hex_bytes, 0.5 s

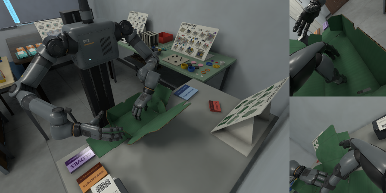R -173 526 479, 71 20 67, 69 0 -73, 96, tips 26 -32 113, 31 121 116, 6 129 119, -20 124 113. L -48 639 651, 2 100 0, 67 -2 74, 67, tips 17 -5 124, 27 -89 125, 6 -88 124, -16 -89 121. Base. Camera 1458, -2 62 78, 100 4 0

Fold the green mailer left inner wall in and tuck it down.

7AE7A3A818099577F80008008008008008177E08008008008008008008008008008008008003AE8008008008008008008007F3802800800800800800800
